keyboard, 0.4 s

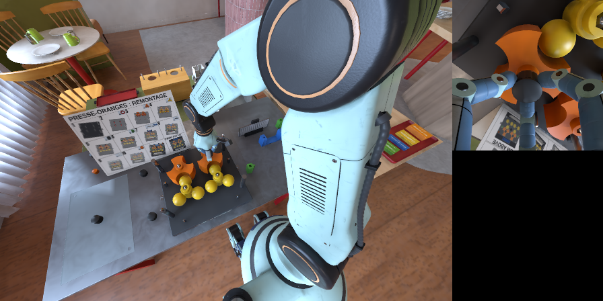R -75 552 338, 0 100 1, -76 0 -65, 27, tips 0 -22 145, 19 11 145, -18 10 145. Base. Camera 1489, 0 85 53, 100 0 0

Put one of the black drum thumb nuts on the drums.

> e28 x15
